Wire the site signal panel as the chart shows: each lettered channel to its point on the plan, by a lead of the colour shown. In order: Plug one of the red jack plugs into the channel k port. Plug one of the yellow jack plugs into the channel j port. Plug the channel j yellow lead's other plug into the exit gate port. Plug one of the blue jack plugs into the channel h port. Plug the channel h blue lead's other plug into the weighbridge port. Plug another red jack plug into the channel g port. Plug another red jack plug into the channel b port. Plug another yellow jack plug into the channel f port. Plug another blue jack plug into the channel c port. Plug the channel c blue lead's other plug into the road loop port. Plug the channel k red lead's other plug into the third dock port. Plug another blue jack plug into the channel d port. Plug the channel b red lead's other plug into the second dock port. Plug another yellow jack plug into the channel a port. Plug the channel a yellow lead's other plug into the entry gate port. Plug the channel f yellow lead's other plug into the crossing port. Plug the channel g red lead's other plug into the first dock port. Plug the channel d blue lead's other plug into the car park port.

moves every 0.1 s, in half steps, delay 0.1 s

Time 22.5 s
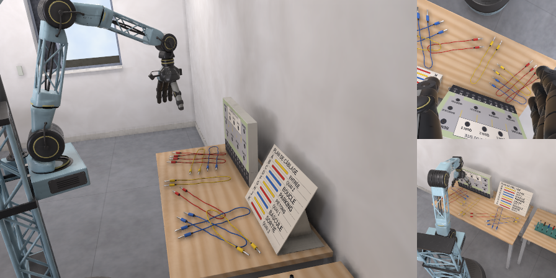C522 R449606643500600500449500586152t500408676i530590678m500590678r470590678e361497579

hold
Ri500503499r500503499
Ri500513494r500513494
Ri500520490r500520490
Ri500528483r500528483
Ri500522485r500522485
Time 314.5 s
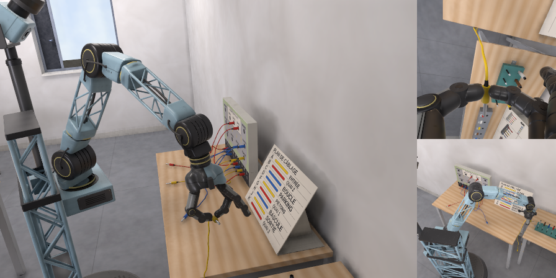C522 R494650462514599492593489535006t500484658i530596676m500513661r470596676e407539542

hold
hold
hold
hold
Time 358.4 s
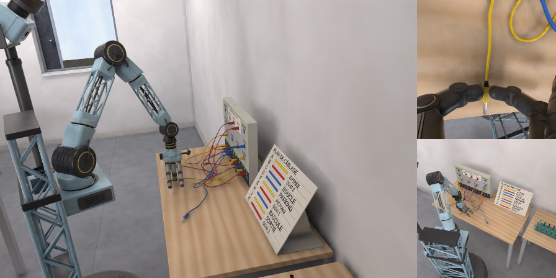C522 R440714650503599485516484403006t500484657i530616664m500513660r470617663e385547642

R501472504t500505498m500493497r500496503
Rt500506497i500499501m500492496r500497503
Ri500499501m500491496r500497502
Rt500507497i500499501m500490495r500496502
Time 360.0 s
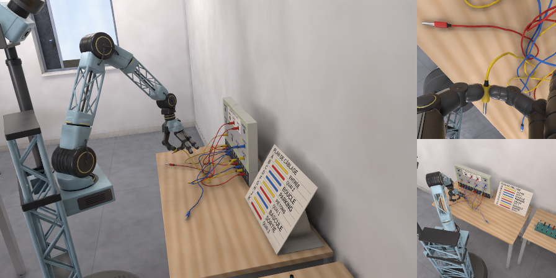C522 R444683678511599489594486470006t500484658i530611668m500513661r470601673e376535627

R536454578494416502500i500499500m500480488r500496502
R550466580494418502500
R561478581494418499500i500501499m500479487r500497502
R570488583494420499500
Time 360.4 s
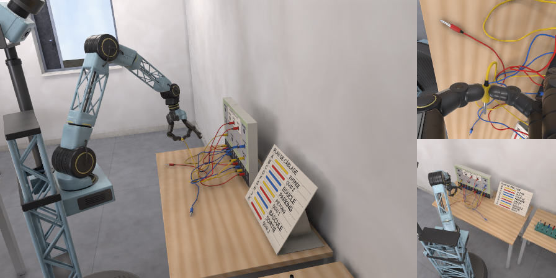C522 R453674694516598492595487529006t500484658i530604673m500513661r470598675e381537628

R573490580495422497500
R579492575496424495500
R580494572496426495500
R582498573496426495500
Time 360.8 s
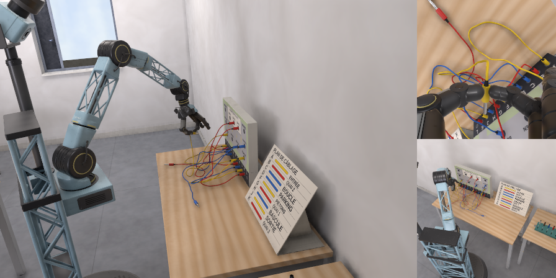C522 R468672710520598497565489575005t500484658i530604673m500513661r470596676e393544633

R583500577499426496500
R585498579501426494500
R584496574502426493500
R575498566502434493500
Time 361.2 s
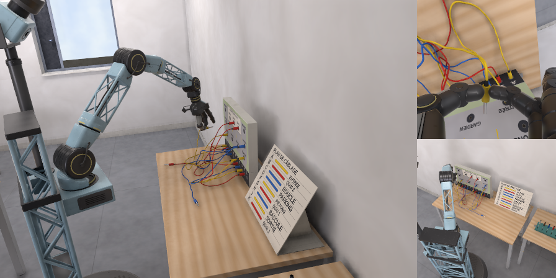C522 R485672726522597506518490598005t500484658i530604673m500513661r470596676e407554636

R566502555502446493500
R554504539502464496500
R543506525502480496500
R528504513
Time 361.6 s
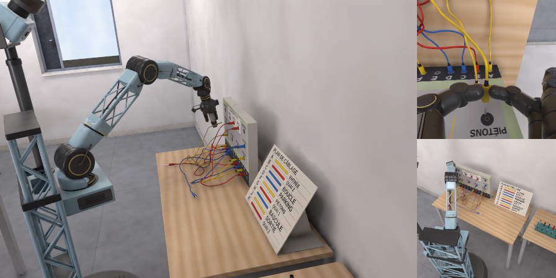C522 R498672736521597513483490598005t500484658i530604673m500513661r470596676e420565638

R515504506502498499500
R506502501
hold
hold
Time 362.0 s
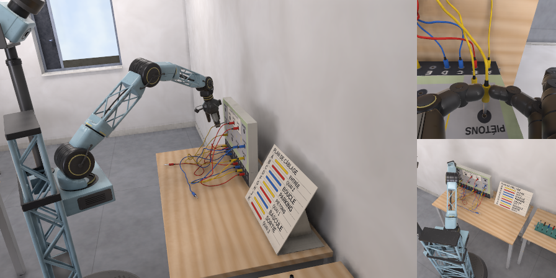C522 R501673737521597514481490598005t500484658i530603673m500513661r470596676e422568639

hold
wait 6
R503500500
R508500501502500499500
R510500503
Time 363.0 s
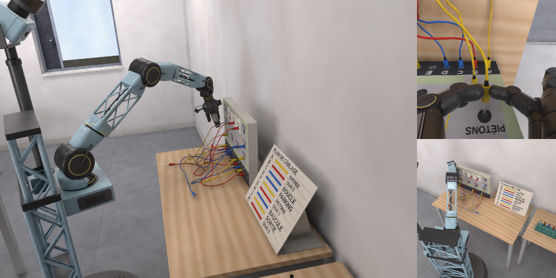C522 R501673737522597514481490598005t500484658i530603673m500513661r470596676e422568639

R510498503
R508498501
R510498500
R509494498
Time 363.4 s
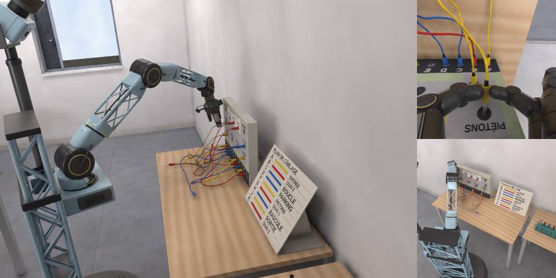C522 R503673738522596515481489598005t500484658i530603673m500513661r470596676e423569639

R504490499500500497500
R502486499
R502484499502498496500
R503488498
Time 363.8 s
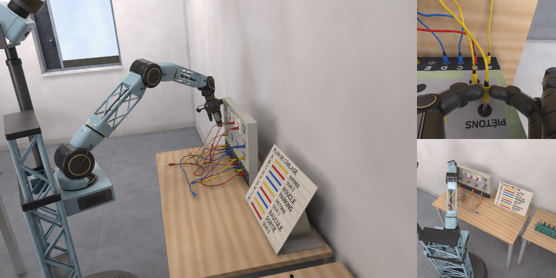C522 R504671738523596515481489598005t500484658i530603673m500513661r470596676e423569639

R503490498502498496500
R506494501501498494500
R510496500499496493500
R511498501501496494500
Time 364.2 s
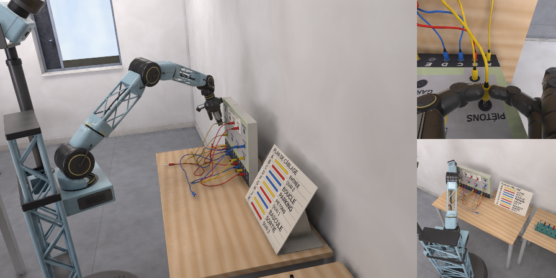C522 R505670737525595516479489597006t500484658i530603673m500513661r470596676e422568638

R508498501502496493500
R506496501
R504496502
hold
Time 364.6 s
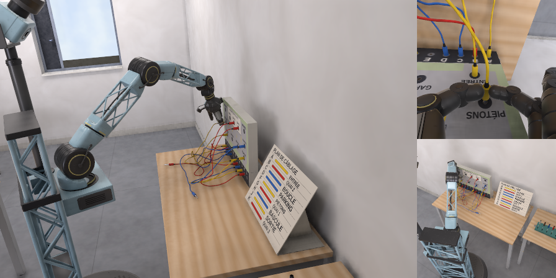C522 R506670738528594517477489597006t500484658i530603673m500513661r470596676e422567638

Rt500514491i500504497
hold
R500498500t500511493m500483490
Rt500504498i500503498m500493497
Rt500499500i500502499m500500501
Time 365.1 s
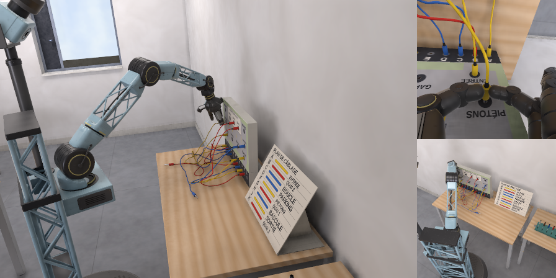C522 R507670738528594517477489597006t500484658i530602674m500513661r470596676e422567638

Rm500501500
R497500500t500499500
R496502498t500498500m500502499
R493500498i500503498m500503500r500504498
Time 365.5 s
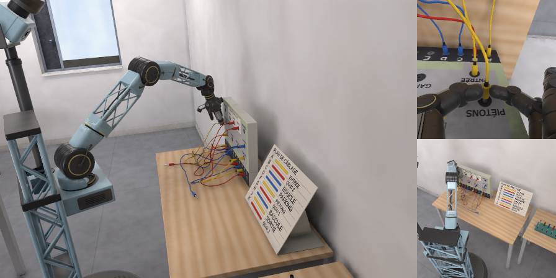C522 R507669738529594517477489597007t500483659i530603674m500514661r470596676e422567638

R490500497500502497500t500498500i500503498m500503500
R487500500502506496500t500503499i500516489m500497499r500528481
R486504501502506493500t500506499i500521484m500493499
R487508500501506494500
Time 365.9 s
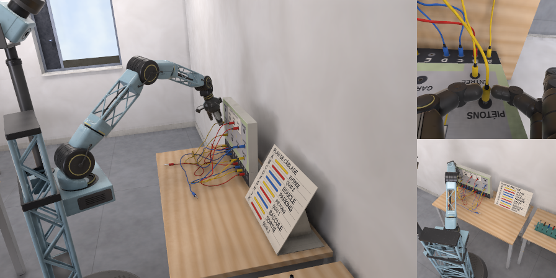C522 R505669737530594517478489597011t500482658i530606672m500516661r470605672e420565638

R493510498501504494500t500499500m500494500
R496510501500504497500t500503497i500503497m500492495r500499500e495500504
R501504502500502497500t500509494i500498502m500485490r500495504e501502502
R506502501t500515492i500493505m500480486r500493506
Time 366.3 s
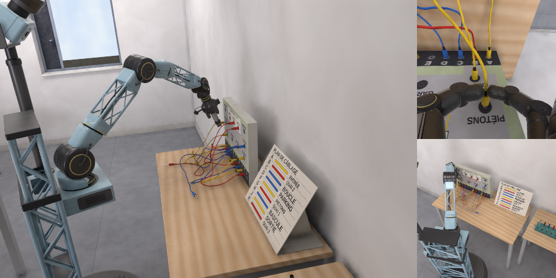C522 R503671738534592517481489598003t500484658i530623659m500510661r470624658e417564639

R512498503t500512493i500492506m500483489r500492506
R521498504t500513493i500492506m500482489r500492506
R529498505i500492505r500492506
R533498507i500492505r500492505
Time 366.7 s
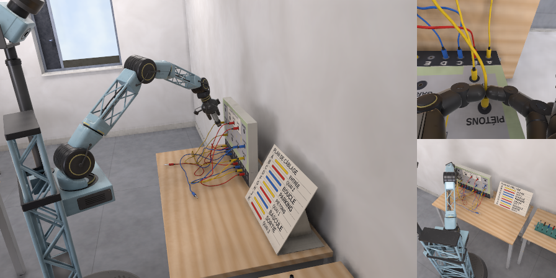C522 R504671738534592517481489598000t500486657i530614666m500509659r470614665e418565639

R532498505i500492505r500492505
R528498506i500493504r500493504
R528500506t500509495i500499500m500487492r500501500
Rt500503498i500512492m500497497r500512492
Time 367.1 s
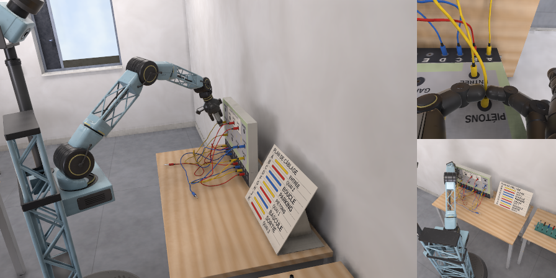C522 R507671739534593516482490598000t500486657i530604672m500509659r470605671e420567640

Rt500497501i500516489m500506501r500516489
Rt500497501i500516489m500507502r500514490
Rt500497502i500512491m500507503r500510492
R512502503500500500500m500504501
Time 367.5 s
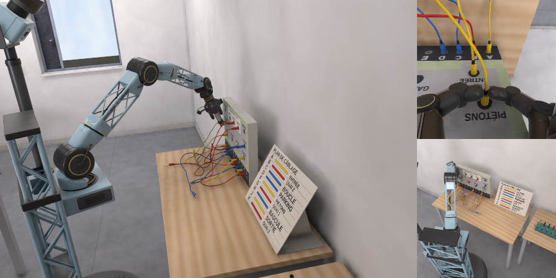C522 R509671739535592517482489598008t500483657i530618663m500514659r470620661e420567640

R494502499
R478498497
R479498499m500498500
hold
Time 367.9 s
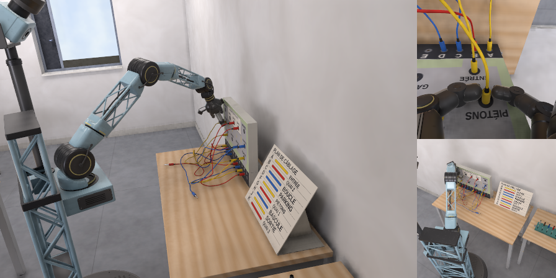C522 R509672739535592517482489598013t500481659i530624658m500518660r470625657e420567640

hold
R500500497t500501500
Rt500499500m500501500
R499498498t500498499m500503499
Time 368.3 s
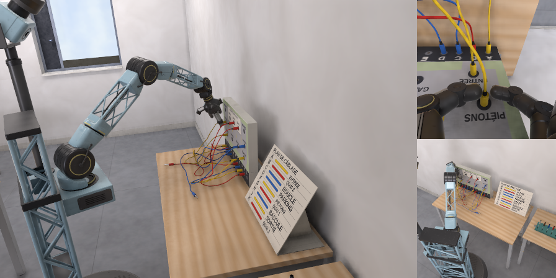C522 R507671739535592517482489598011t500481658i530624658m500516660r470625657e419566640

R499494496m500503500
R491484492500502500500m500502500
R481474489500506500500t500499500
R463468486500518503500
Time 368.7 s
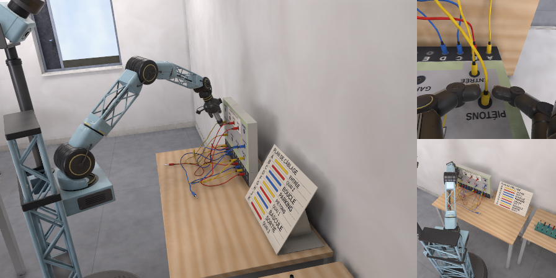C522 R507670738535592517482489598015t500480658i530624658m500518660r470625657e418565639

R445468482499534506500
R427476478501554507500
R415486475502570509500
R409498472503580510500
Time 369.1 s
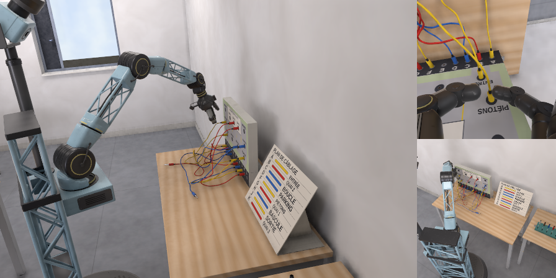C522 R496664734535593510505488599016t500479658i530624658m500519660r470625657e409558640

R407502469503586510500
R407506466503588510500
R410512466505588509500
R419522465506588508500
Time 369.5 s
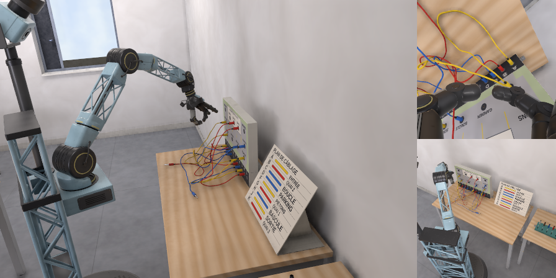C522 R478664728530595494560487579016t500479658i530624658m500519660r470625657e396554645

R423530464508588507500
R425534462509588505500
R428536463510588503500
R436538467508588501500
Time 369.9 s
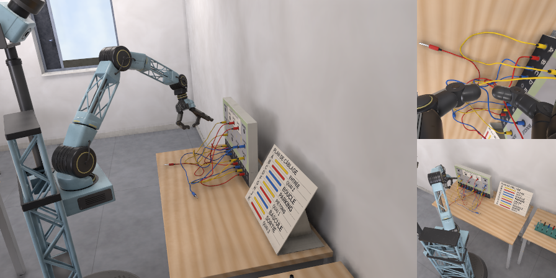C522 R461670721519597485595486528016t500479658i530624658m500519660r470625657e387551647

R444542470508586501500
R451544473509586498500
R456546473508586497500
R457548478508586494500
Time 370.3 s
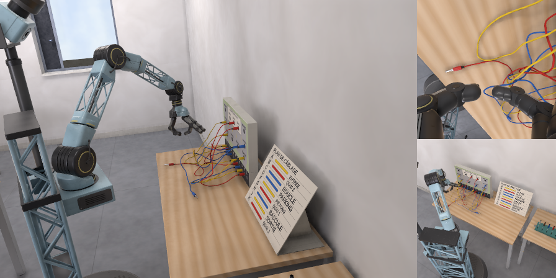C522 R449678715509598483593486467016t500479658i530624658m500519660r470625657e381550649

R461550480506586495500
R461552482505586493500
R460554485504586492500
R460556488503580490500
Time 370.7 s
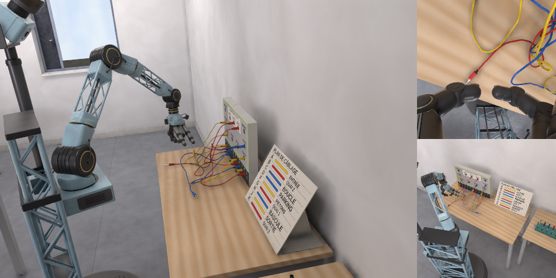C522 R440688710503599484555485418016t500479658i530624658m500519660r470625657e375552653

R462556487501574492500
R471558489501558494500
R481560495500538497500
R490552497499520498500
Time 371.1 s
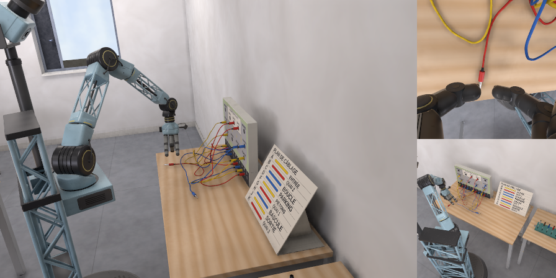C522 R433700708500599484506484401016t500479658i530624658m500519660r470625657e369556659

R496538498
R499520498
hold
hold
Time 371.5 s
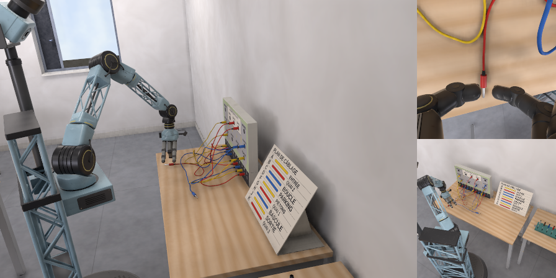C522 R431709708499599484497484401016t500479658i530624658m500519660r470625657e369560664

hold
R499514498e510504500
R498530497500498500500e513512507
R499546496500496500500
R496548495
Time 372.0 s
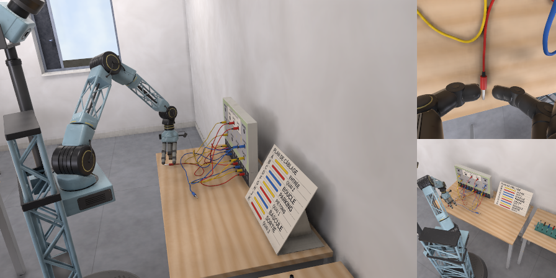C522 R431712708500599484498484401016t500479658i530624658m500519660r470625657e371561664

R499540496502498499500
R500526497t500502500m500498500
R500514500t500505500m500495500
R500508500
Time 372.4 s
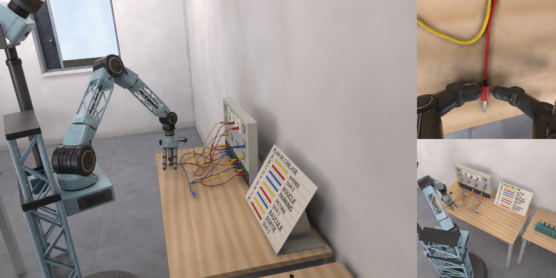C522 R431720707500599484499484401015t500480658i530624658m500518660r470625657e373565667

Rt500504500m500495500
R502498499t500499500m500499500
Rt500501499i500499500m500495497r500498501
R500500497i500498501r500497503
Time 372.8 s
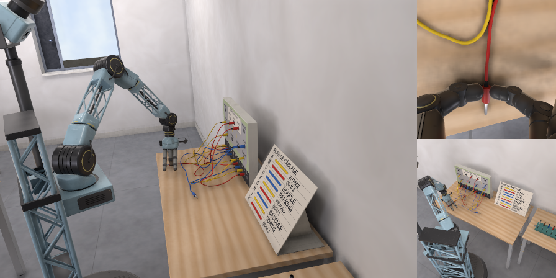C522 R431720707500599484499484401008t500483658i530624658m500515661r470625657e373566667

R499494498t500503498i500498502m500495497r500495504
R499482498m500496499r500494505
R500468500i500502498r500497502
R500460500r500502498
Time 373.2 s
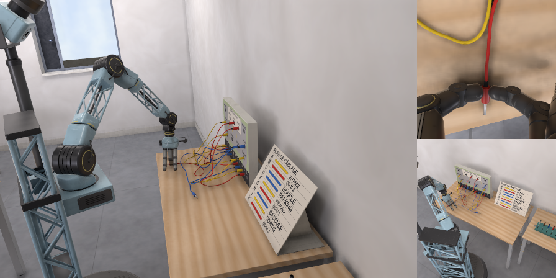C522 R431719707500599484499484401006t500483657i530619662m500513659r470618663e372565667

R500456500t500503499m500495498
R498456501t500504498i500501499r500504496
R498472501t500505498m500494497r500504497
R500488500i500502498m500493497r500503497
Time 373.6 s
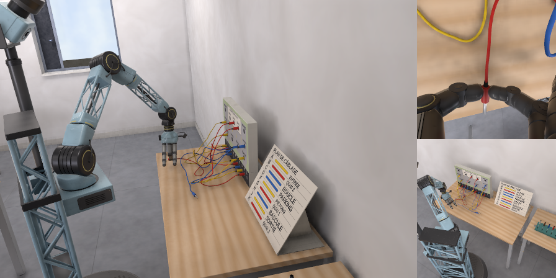C522 R431711707500599484499485401006t500483658i530616665m500513660r470614666e370560663

Rt500506498i500502498m500492496r500503498
Rt500506497i500502498m500491495
R500498500500498500500t500507497i500503498m500490495r500496503
R503490500500490503500t500507496m500489494r500497502
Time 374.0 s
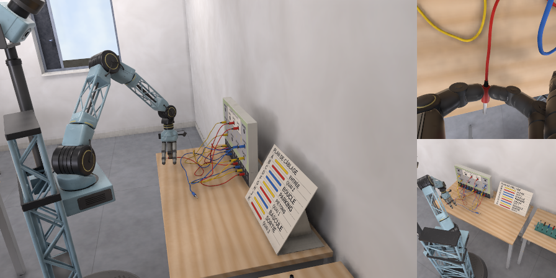C522 R431709707500599484499484401006t500484658i530612667m500513660r470617663e370559662

R507478499500478503500
R514460499500458503500t500508495i500501499m500487493r500497502
R518446501501440504500i500499501m500486492r500495503
R526432497501428504500
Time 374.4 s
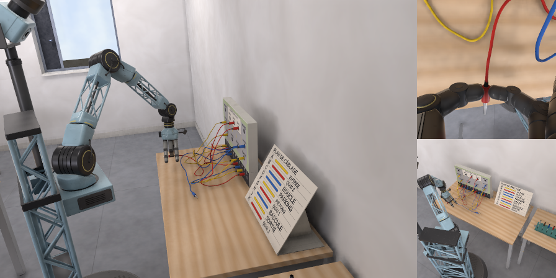C522 R432705707501599484515484402006t500484658i530615665m500513660r470614666e371557660

R532426492499420506500t500509495i500497502m500485492r500495503
R535426493498416504500t500510494i500498501m500484491r500494503
R540430496498416504500i500498501r500494504
R546434497498416504500t500511494i500496503m500483490r500494503
